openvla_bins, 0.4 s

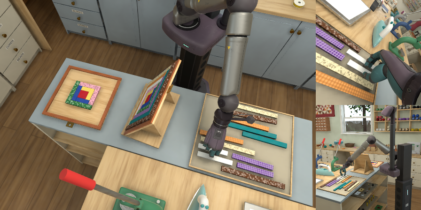R 243 184 996, -1 46 89, -29 85 -44, 20, tips 15 30 124, 24 65 125, 6 67 125, -10 40 66, -22 39 59. Base. Camera 1894, 1 -45 -89

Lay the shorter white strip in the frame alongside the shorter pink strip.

128 132 136 128 128 128 62 128 124 128 128 131 128 128 129 128 128 128 128 128 128 129 128 128 128
